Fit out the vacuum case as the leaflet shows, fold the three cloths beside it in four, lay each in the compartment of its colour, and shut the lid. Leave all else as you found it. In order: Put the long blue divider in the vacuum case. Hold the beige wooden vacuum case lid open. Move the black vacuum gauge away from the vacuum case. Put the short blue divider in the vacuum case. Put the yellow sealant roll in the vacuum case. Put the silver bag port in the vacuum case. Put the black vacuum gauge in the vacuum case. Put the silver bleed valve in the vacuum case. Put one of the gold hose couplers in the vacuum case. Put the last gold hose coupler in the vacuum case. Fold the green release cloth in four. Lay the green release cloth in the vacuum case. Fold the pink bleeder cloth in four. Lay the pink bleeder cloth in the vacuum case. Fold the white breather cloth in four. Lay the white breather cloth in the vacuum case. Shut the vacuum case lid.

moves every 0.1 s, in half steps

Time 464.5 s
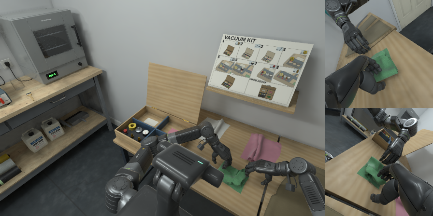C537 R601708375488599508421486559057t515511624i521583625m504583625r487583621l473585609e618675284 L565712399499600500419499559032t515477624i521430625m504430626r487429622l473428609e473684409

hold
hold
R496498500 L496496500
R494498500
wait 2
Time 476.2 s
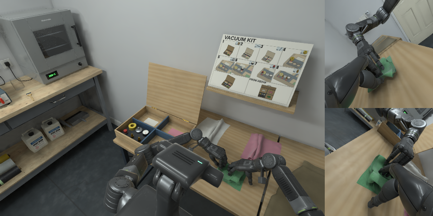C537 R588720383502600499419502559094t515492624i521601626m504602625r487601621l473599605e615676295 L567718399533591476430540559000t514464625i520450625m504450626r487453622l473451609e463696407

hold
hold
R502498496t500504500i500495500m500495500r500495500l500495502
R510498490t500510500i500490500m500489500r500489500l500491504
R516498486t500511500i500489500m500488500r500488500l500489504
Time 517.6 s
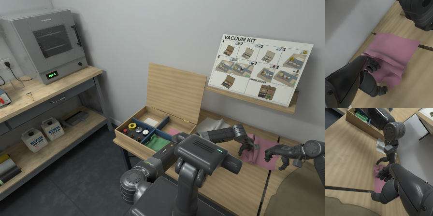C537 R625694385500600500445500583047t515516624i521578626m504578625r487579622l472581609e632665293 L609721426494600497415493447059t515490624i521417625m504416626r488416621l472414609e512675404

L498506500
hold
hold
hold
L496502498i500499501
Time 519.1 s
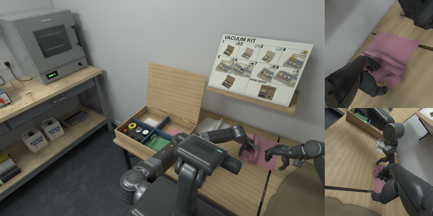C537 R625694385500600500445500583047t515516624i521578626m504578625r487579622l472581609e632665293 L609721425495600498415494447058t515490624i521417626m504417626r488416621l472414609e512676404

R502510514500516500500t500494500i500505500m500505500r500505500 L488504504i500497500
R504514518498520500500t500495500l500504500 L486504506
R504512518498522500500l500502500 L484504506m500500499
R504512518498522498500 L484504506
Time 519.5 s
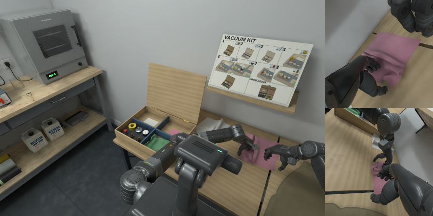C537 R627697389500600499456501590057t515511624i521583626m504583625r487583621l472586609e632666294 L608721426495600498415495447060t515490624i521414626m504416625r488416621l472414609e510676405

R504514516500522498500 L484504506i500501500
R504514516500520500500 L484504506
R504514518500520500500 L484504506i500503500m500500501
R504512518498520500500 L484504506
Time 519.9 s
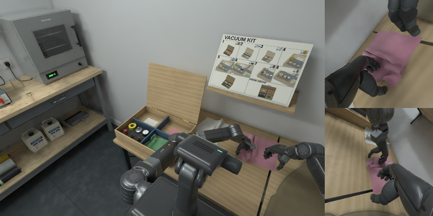C537 R628701392500600498470502596057t515510624i521583626m504583625r487583621l472586609e631667295 L606721427495600498415495447060t515490624i521414625m504416625r488416621l472414609e508677407

R504512518498522500500 L482504506i500503500
R504512518500522498500 L482504506i499503500
R504512518500520498500 L484504506i499503500
R504512516500520500500 L484504506i499503500
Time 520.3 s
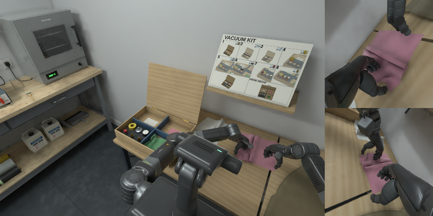C537 R630704396500600497485503599057t515510624i521583626m504583625r487583621l472586609e631667297 L604721429495600498415495447059t515490624i521416625m504417625r488416621l472414609e506678408

R506512516500522500500 L484504506
R506512516498522498500 L484504506i500503500
R504512518498520498500 L484504506
R504512518500520500500 L484504506
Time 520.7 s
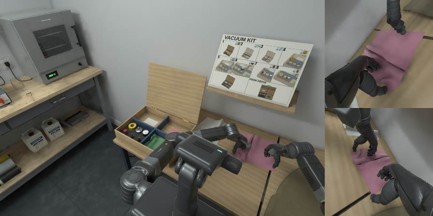C537 R631707400500600496501504600057t515510624i521583626m504583625r487583621l472586609e630668300 L602721430495600498415495447058t515490624i521418625m504417625r488416621l472414609e504678409

R504512518500520500500e496496516 L484506506i500501500
R504512518498520500500 L484506506
R504512518498520498500 L482506506
R504514518500522498500 L482506508i499500500
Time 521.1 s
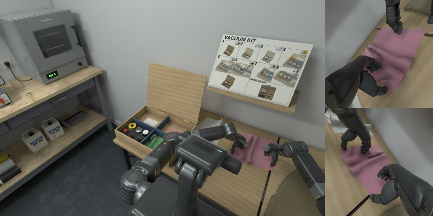C537 R633710403499600495516505599057t515510624i521583626m504583625r487583621l472586609e629667303 L599721431495600498415495447058t515490624i521418625m504417625r488416621l472414609e502679411

R504510516500520500500 L484506506
R502506510500512500500 Li500499500
hold
hold
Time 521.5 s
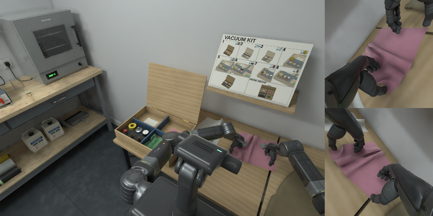C537 R634712406499600496525505597057t515510624i521583626m504583625r487583621l472586609e628668305 L598721432495600498415495447058t515490624i521417625m504417625r488416621l472414609e501679411

hold
R498504504
R498512510 Li500499500
R498518512
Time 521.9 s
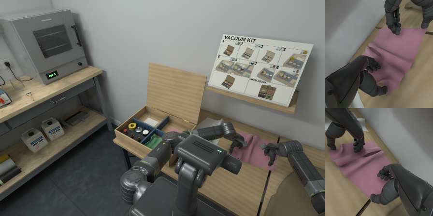C537 R634714407499600496525505597057t515510624i521583626m504583625r487583621l472586609e628668306 L598721432495600498415495447059t515490624i521417625m504417625r488416621l472414609e501679411

R498518512
R498518512
R498516512
R498518506
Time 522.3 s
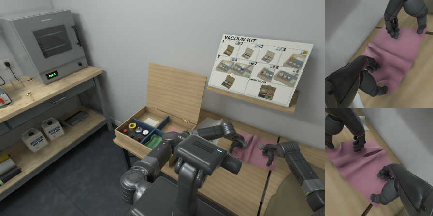C537 R634718409499600495525505597057t515510624i521583626m504583625r487583621l472586609e626670309 L598721432495600498415495447059t515490624i521417625m504417625r488416621l472414609e501679411

R498518502
R498512500
hold
Lm500499500
Li499498501
hold
R498498498
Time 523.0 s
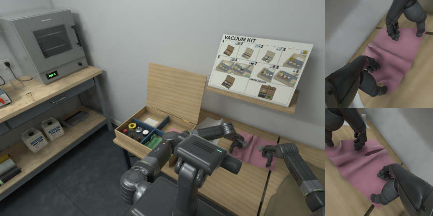C537 R634720409499600496525505597057t515510624i521583626m504583625r487583621l472586609e626672309 L598721432495600498415495447059t515490624i521417626m504416625r488416621l472414609e501679411

R498500498
R498502500 Li500498500m500501500
R498504500
R498504500
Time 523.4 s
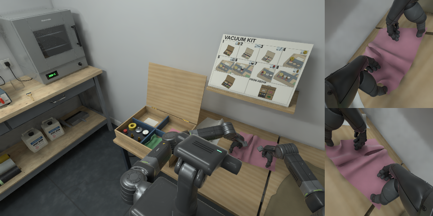C537 R634721409499600496525504597057t515510624i521582626m504583625r487583621l472586609e626672309 L598721432495600498415495447059t515490624i521417626m504416625r488416621l472414609e501679411

Rm500501500
R498506500i500501499
hold
R498504498i500502499 Li500499499
Rm500502501
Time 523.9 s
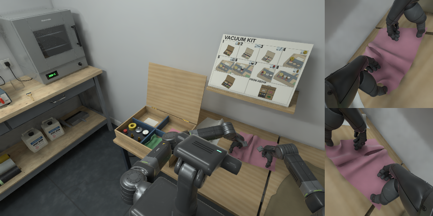C537 R634721410499600496525504597057t515510624i521583625m504582625r487583621l472586609e626672309 L598721432495600498415495447059t515490624i521417625m504417625r488416621l472414609e501679411

Ri500502500
R496504496i500500501 L494504498
R486504484m500503501 L482504490
R476504472 L472504478i500499501
R470504464 L464504472
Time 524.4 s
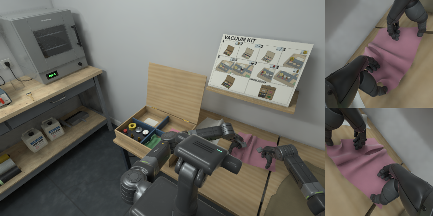C537 R632721407499600497525503597059t515510624i521584626m504585625r487583621l472586609e627672306 L596721430495600498415495447060t515490624i521415625m504416625r488416621l472414609e498680413

R468502462i500499500 L464502470
R470502462496500500500m500499501 L466502470i501503500
R470504464m500498501 L466502470i501504500
R470504464 L466502470i500504500
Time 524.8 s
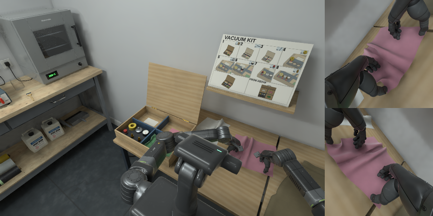C537 R626721400500600496525504597060t515510624i521584626m504586626r487583621l472586609e630673300 L589721424495600498415495447060t515490624i521414625m504417625r488416621l472414609e492682415

R468504462496500502500m501497500 L466502470i500504500
R470504462 L466502470
R470502464m501497500 L466502470i500503500
R470502464 L466502472
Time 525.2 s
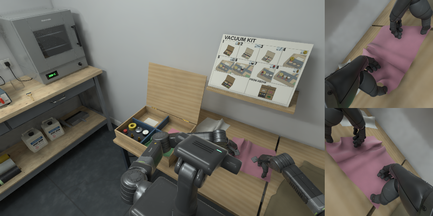C537 R621721393499600496525505597058t515510624i521584626m504584625r487583621l472586609e631673294 L583721418495600498415495447059t515490624i521417625m504417625r488416621l472414609e486683417

R470502464 L466502470
R470502464m500499500 L466502470
R470502464 L466502470
R468502466 L462502476
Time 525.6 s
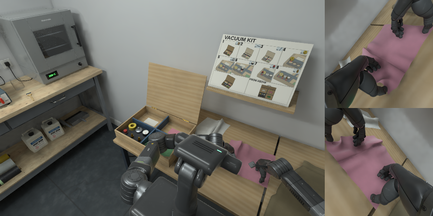C537 R615721386499600495525505597058t515510624i521584626m504583625r487583621l472586609e632673289 L577721412495600498415495447059t515490624i521417625m504417625r488416621l472414609e481685418

R470502468 L458502480
R468502470 L454502482
R470502470i501499500 L454500480i499502500
R470502468m499500500 L454500482
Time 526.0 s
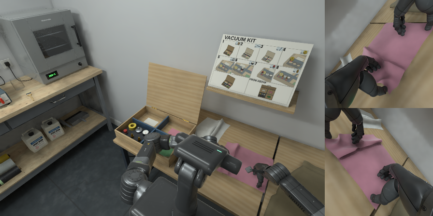C537 R609721380499600495525505597058t515510624i521584626m504583625r487583621l472586609e632674285 L568721409495600498415495447058t515490624i521417625m504417625r488416621l472414609e474686419

R470502468 L454500482
R468502468 L456500482
R468502470 L454500482i500500501
R470502470 L456500482
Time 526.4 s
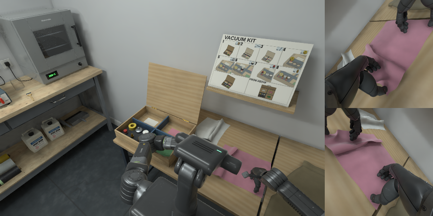C537 R603721374499600495525505597058t515510624i522583626m503583625r487583621l472586609e633674281 L559721405495600498415494447058t515490624i520418626m504417625r488416621l472414609e467687419

R470502470i500500499m500501500 L458500482i500499500
R474502476i499500499 L460502490
R478502486m501501500 L462502500
R480502492m501500500 L464500504i501501500
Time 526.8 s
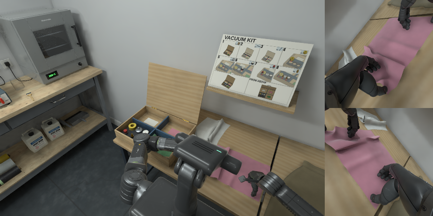C537 R598721370499600495525505597058t515510624i521583625m503584625r487583621l472586609e633674280 L551721403495600498415494447059t515490624i521416626m504417625r488416621l472414609e459687419

R480502492i500500501 L464500504
R480502490 L464502506
R480502490 L464502506
R478502490 L466500504
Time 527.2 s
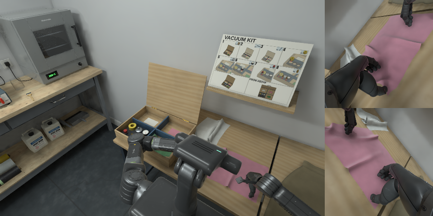C537 R595721369499600495525505597059t515510624i521584625m504584625r487583621l472586609e632675280 L544721404495600498415494447059t515490624i522416626m504417625r488416621l472414609e452687419

R480502492 L468500504
L478500502i499501500m500499500
R494504496m500499501
Ri501499500
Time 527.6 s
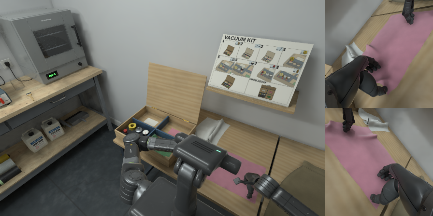C537 R593721368499600495525505597059t515510624i521584625m504584625r487583621l472586609e632675281 L540721405495600497415494447059t515490624i521417626m504416625r488416621l472414609e447686418

hold
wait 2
R498494500 L502492502
R500486502m500499500 L502484504
R504478506 L504476506
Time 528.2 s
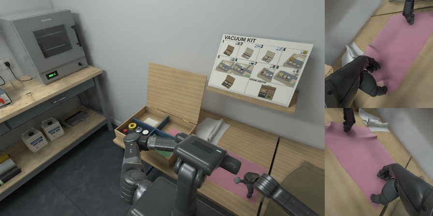C537 R593720368499600495525505597058t515510624i522583625m504583626r487583621l472586609e632675281 L540720405494600497415494447059t515490624i521417626m504416625r488416621l472414609e448685419

R506476506498502500500 L506476506m500501500
R514484514500512500500i499500500m500501500 L514482512502488498500i500499500
R522492526502524498500 L524490520504474498500
R528496532504532498500 L530496524504468498500
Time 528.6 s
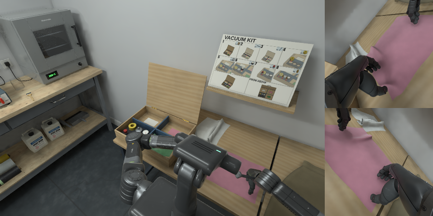C537 R596717371499600495533505594058t515510624i521583625m504583626r487583621l472586609e632674284 L543717408495600498420495440059t515490624i521417626m504417625r488416621l472414609e452685420

R530496532504534498500 L530496524502468498500
R528496530504532496500 L530494522504468496500
R526496530504530496500 L528494522504470496500
R522506528504520498500e494500524 L524506522502480498500
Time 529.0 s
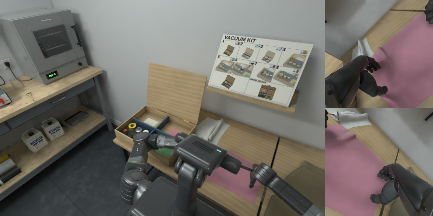C537 R601716377499600497552503585058t515510624i521583625m504584626r487583621l472586609e631675291 L549716413498600499434497425059t515490624i521416626m504417625r488416621l472414609e461686420

R518516524 L516516522
R510522512 L508522512
R500522502 L502522502
R496512498 L500512498
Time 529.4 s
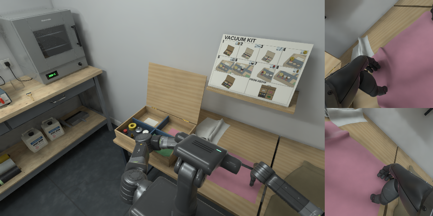C537 R605720382500600498557502582058t515510624i521583625m504584626r487584621l472586609e631676292 L552720416498600499439498421059t515490624i521416626m504417625r488416621l472414609e463688419

hold
hold
hold
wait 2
R500502498 L498502498
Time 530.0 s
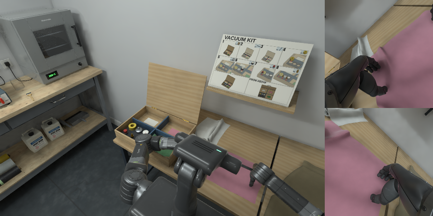C537 R605721381500600499557501582058t515510624i521583625m504584625r487584621l472586609e630677292 L552721416498600499439498421059t515490624i521416626m504417625r488416621l472414609e463688419

R500504498m500499500 L498504498
L498506498
R498506498 L498506500
L498508500
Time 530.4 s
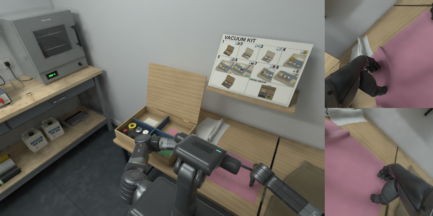C537 R605721382500600499557500582058t515510624i521583625m504583625r487584621l472586609e630677292 L552722416499600499439499421059t515490624i521417625m504417625r488416621l472414609e462689419

Ri501501500 Lm500499500
hold
R498508498 Li501500500
Lm500499501
hold
Lt500499500
Rm500500501
Ri500501500 Lm499498501
R498506498 L498508498500500502500t499499500
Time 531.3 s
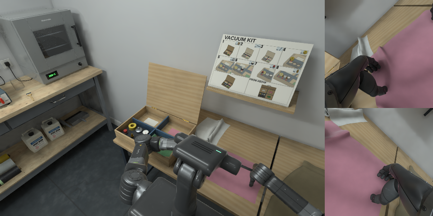C537 R605721382501600500557500582058t515510624i521583625m504583625r487584621l472586609e630677292 L552722416499600500439499421058t515490624i521417625m504417625r488416621l472414609e462689419

R498506498500500500500 L498506498502500500500
L498506498502498498500
hold
L498506500500500500500t500499500i499500500
hold
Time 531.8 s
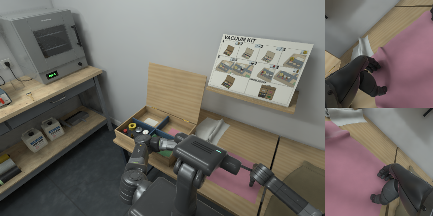C537 R605721382501600500557499582058t515510624i521584625m504583625r487584621l472586609e630677292 L552722416500600501439501421059t514490624i521417625m504416626r488416621l472414609e462689418

hold
Lt501499500
Rt500501501
hold
Rm500501501
R500506498500500500500 Lm501499500
hold
Ri500497500m500497500r500497500l500498500 Lt501496500i500503500m500503500r500503500l500502500
Rt500503499i500495500m500495499r500495500l500495500 Lt500494500i500505500m500505500r500505500l500504500
Ri500495500r500495500
